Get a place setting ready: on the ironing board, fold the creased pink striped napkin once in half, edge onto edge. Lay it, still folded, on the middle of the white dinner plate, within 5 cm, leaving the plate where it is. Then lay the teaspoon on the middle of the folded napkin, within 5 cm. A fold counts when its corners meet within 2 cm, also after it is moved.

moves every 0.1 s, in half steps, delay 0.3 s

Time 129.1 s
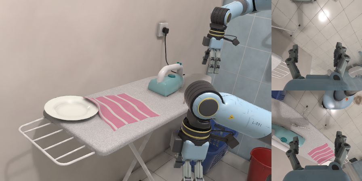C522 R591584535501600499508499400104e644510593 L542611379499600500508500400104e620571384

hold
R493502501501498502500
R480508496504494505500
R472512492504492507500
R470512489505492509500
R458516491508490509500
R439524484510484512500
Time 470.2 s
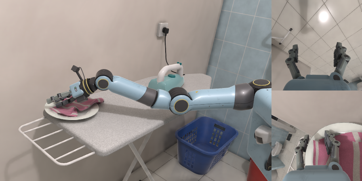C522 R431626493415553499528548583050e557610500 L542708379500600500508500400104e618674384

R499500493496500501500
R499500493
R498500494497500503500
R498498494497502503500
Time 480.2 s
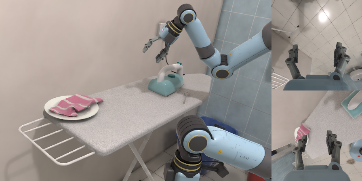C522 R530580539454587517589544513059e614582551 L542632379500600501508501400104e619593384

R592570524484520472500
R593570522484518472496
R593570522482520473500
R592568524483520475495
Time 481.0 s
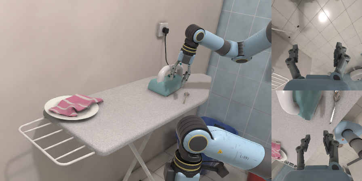C522 R566608548490599505598511482040e644562582 L542632379500600501508501400104e619593384

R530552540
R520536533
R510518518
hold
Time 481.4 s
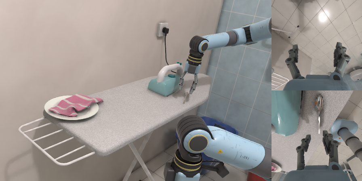C522 R578623556494600501597506476040e648542591 L542632379500600500508500400104e619593384

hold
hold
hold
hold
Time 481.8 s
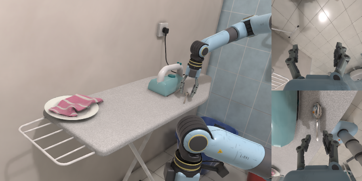C522 R579625559495600501597506476040e648538591 L542632379500600500508500400104e619593384

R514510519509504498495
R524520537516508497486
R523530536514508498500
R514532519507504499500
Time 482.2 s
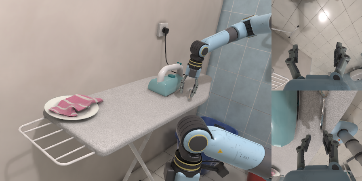C522 R579625559495600502597506476040e648538592 L542632379500600500508500400104e619593384

R507524508
R501508502502500499500
hold
hold
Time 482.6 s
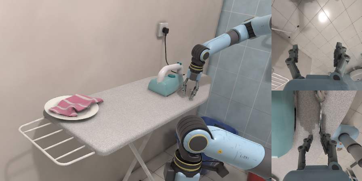C522 R583632565496599509596506472026e652544590 L542632379500600500508500400104e619593384

hold
R502494499e500494500 L500494500
R500482500e502482499 L500480500e500482500
R500464500e500464500 L500464500e500466500
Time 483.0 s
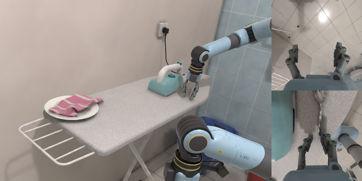C522 R583632565497599510596506472026e652546589 L542632379500600500508500400104e619593384

R501452502e498450501 L500452500e500456500
R503452500e501452502 L501452502e500454500
R502462499e508472493 L500462500e503456500
R502478499e508490493 L502480499e503472500
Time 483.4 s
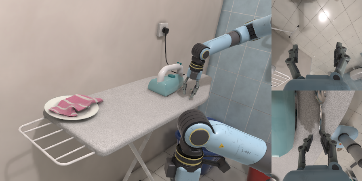C522 R583625565497599510596506472026e652539590 L542626379500600500508500400104e619587384

L502494499
hold
hold
hold
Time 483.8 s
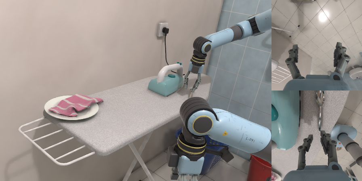C522 R583620565497599510596506472026e653536589 L542621379500600500508500400104e619581384

hold
R512512516500502500500
R523528536500504500500
R529538546500504500500
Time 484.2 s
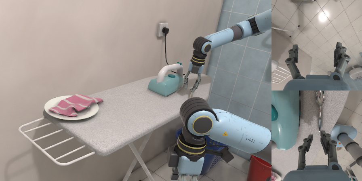C522 R583620565497599510596506472026e653536589 L542621379500600500508500400104e619581384

R527538543501504502500
R518536527
R509534513500502500500
R501522502
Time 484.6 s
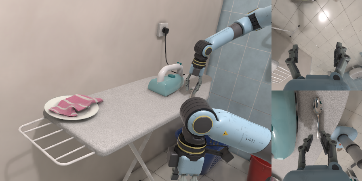C522 R588627572497599510595506470026e653528591 L542621379500600500508500400104e619581384

R502510499
hold
hold
R500498500
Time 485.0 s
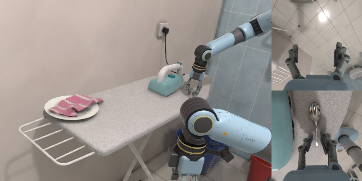C522 R589632574497599510595506469026e657536589 L542621379500600500508500400104e619581384

R500500500500500500497
R501500502500500500497
R500502500500500500497
R500502500500500500497
hold
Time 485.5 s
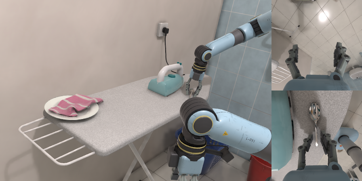C522 R589632574497599510595506469026e657536589 L542621379500600500508500400104e619581384

R500500500500500500496
R500500500500500500491
hold
R502500499500500500496
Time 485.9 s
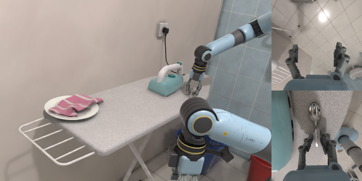C522 R589633574497599510595506469017e657537588 L542621379500600500508500400104e619581384

R500502500
hold
R500502500
hold
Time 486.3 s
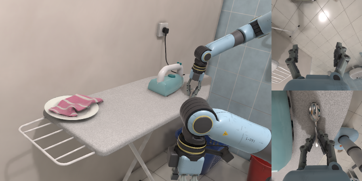C522 R589633574497599510595506469010e658538588 L542621379500600500508500400104e619581384

R500502500
R501502502500500500503
R501502502500500500503
R501502502500500500503
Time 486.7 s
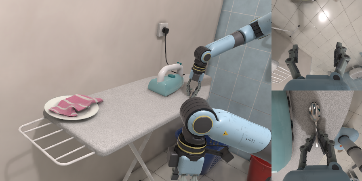C522 R589633574497599510595506469010e658539588 L542621379500600500508500400104e619581384

R501500502500500500495
hold
hold
R500500500501500502497
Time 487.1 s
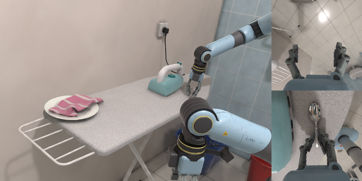C522 R589633574497599510595506469008e658539588 L542621379500600500508500400104e619581384

hold
hold
R496480490
R489462475
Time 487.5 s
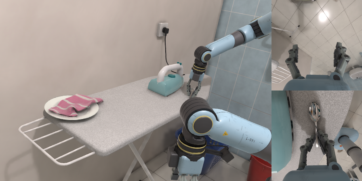C522 R589633574497599510595506469007e658538588 L542621379500600500508500400104e619581384

R469460455500500503500
R449474438501500507500
R432484421501502510500
R422488414502502511500
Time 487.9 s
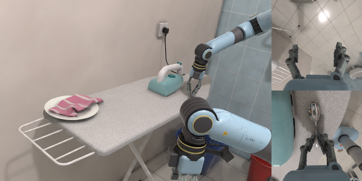C522 R585627568495599510595508469007e656536589 L542621379500600500508500400104e619581384

R417488410502502514500
R416488409502500514500
R416486412503500513500
R414486413503502513500
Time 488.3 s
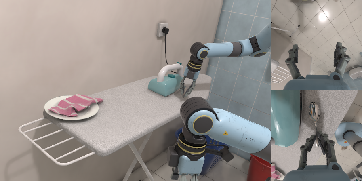C522 R570625552487599511593516468007e654566571 L542621379500600500508500400104e619581384

R409486420502502514500
R403488428502502514500
R397486439502500514500
R395486446503500513500
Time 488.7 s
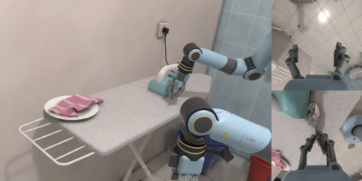C522 R554623537480597513592523468007e642584544 L542621379500600500508500400104e619581384

R390486455503500513500
R386486464502502514500
R383486472502502514500
R383486477502502514500
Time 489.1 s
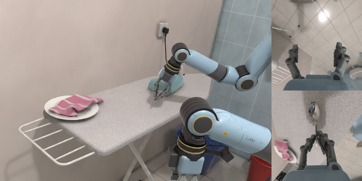C522 R530620525471595515589532468007e625586525 L542621379500600500508500400104e619581384

R381484479502500514500
R382484480503500516500
R382484480503502516500
R382486480502502514500
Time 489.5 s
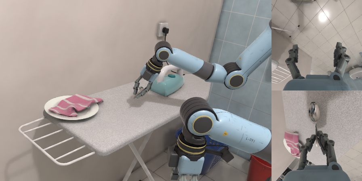C522 R510617520464592516586539467007e608580515 L542621379500600500508500400104e619581384

R382486480502502514500
R389486482502502514500
R410488485501502513500
R437490491501500510500
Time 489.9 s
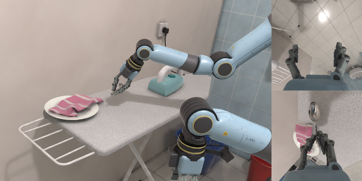C522 R486615516457588518582547467007e590566509 L542621379500600500508500400104e619581384

R467496499
hold
hold
hold
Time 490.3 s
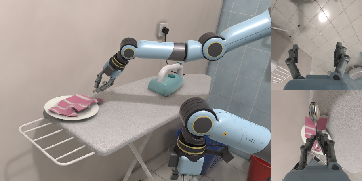C522 R472613513451585519579552468007e578549506 L542621379500600500508500400104e619581384

hold
hold
hold
hold
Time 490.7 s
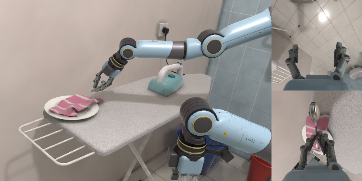C522 R472613513451585519579552467007e578549506 L542621379500600500508500400104e619581384

R500500500
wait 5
L501502502
R501498502e501512502 L501506502e500508500
Re503518500 L500510500e500512500
Re504524502 L502514499e499516498
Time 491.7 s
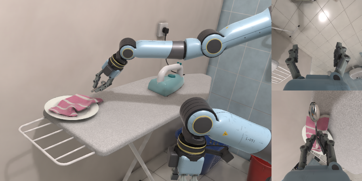C522 R472613513451585519579552467007e578549506 L542621379500600500508500400104e619581384

R500496500e503522500 L502514499e500516500
Re503526500 L503518500e500520500
Re503528500 L500520500e500524500
Re503532500 L500524500e500526500
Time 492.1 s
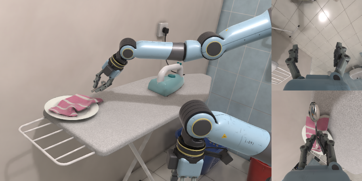C522 R472613514451585519579552467007e578553506 L542624379500600500508500400104e619584384

Re501532502 L500526500e500528500
Re500534500 L500528500e500532500
Re500536500 L501532502e500534500
Re500538500 L501534502e500538500
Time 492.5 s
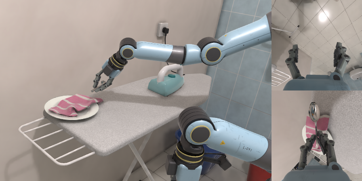C522 R472613514451585519579552467007e579559506 L542628379500600500508500400104e619589384

Re498538501 L502536499e500540500
R500496500e497540500 L502538499e499542498
Re496540501 L502540499e500542500
Re494540500 L501542502e500544500
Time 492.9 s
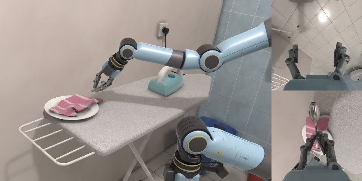C522 R472613514451585519579552467007e579567506 L542636379500600500508500400104e619596384

Re494540500 L501544502e500546500
Re494540500 L500546500e500548500
Re493538501 L500546500e500548500
R502498499e492538499 L500548500e500548500
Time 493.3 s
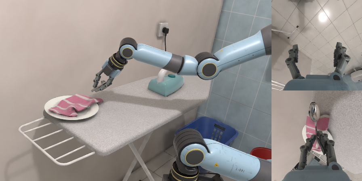C522 R472613514451585519579552467007e578575507 L542644379500600500508500400104e619605384

Re492536499 L501548502e500548500
Re490536501 L502550499e500548500
Re489534499 L502550499e500548500
Re489534499 L502550499e500548500
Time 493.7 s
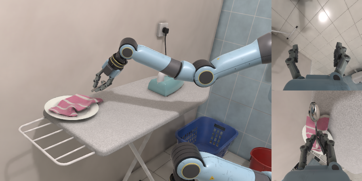C522 R472613514451585519579552467007e577583507 L542653379500600500508500400104e619615384

Re487532501 L501546502e500548500
Re487532501 L501544502e498548501
Re487532501 L500544500e498548501
Re487532501 L500544500e497548500
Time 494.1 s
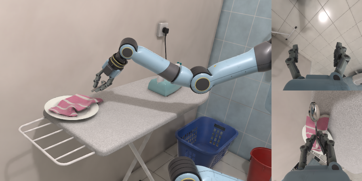C522 R472613513451585519579552467007e575590506 L542664379500600500508500400104e620624384

Re486530499 L500544500e499548498
Re486530499 L501544502e500548500
Re486528499 L503544500e500548500
R503500500e486528499 L502542499e499548498
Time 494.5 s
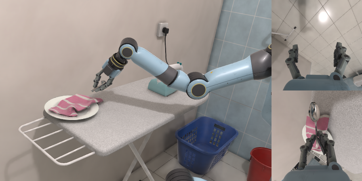C522 R472613513451585519579552467007e572596506 L542672379500600500508500400104e619634384

Re486528499 L502544499e499548498
Re484526500 L500544500e497548500
Re483526499 L501544502e497548500
Re483524499 L500540500e497548500
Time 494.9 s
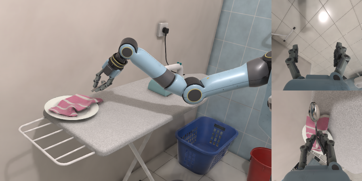C522 R472613513451585519579552468007e569602506 L542681379500600500508500400104e619643384

Re483524499 L500538500e497548500
Re483524499 L500536500e497548500
Re483524499 L500536500e496548501
Re484522500 L500532500e497544500
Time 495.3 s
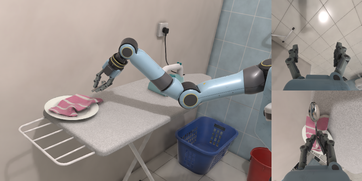C522 R472613513451585519579552467007e566607506 L542690379500600500508500400104e619653384

Re486518499 L500530500e497536500
R503500500e489514499 L500526500e497530500
Re490512501 L500526500e500528500
Re492512499 L500522500e500526500
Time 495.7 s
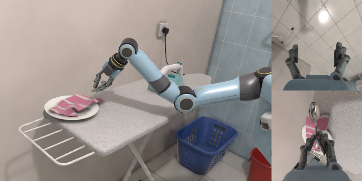C522 R472613513451585519579552468007e563612506 L542697379500600500508500400104e618662384

Re492510499 L501520502e500524500
R500500500 L501516502e500520500
L503514500e500516500
L502510499e499512498
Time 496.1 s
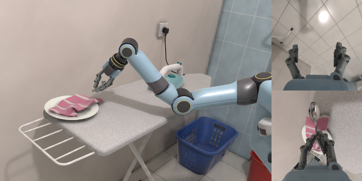C522 R472613514451585519579552467007e561614506 L542701379500600500508500400104e618667384

L502508499e499508498
L500506500
L500502500
hold
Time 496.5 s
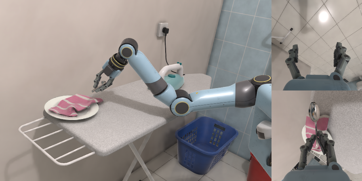C522 R472613514451585519579552468007e560615506 L542704379500600500508500400104e618670384

hold
R481508490500502500500
R460516482
R447520472498502501500
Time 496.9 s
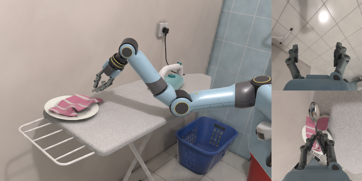C522 R472613514451585519579552468007e560615506 L542704379500600500508500400104e618670384

R445518473
R445516473
R446518475500502503500
R455518481
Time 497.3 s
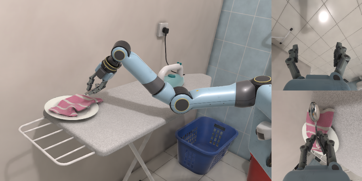C522 R461617509451585519578552466007e559608503 L542704379500600500508500400104e618670384

R464518486
R473516494
R479516497
R489510499
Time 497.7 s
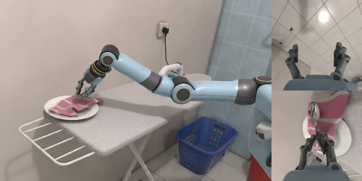C522 R452622505451585519578553465007e557595501 L542704379500600500508500400104e618670384

hold
R500500500
hold
hold
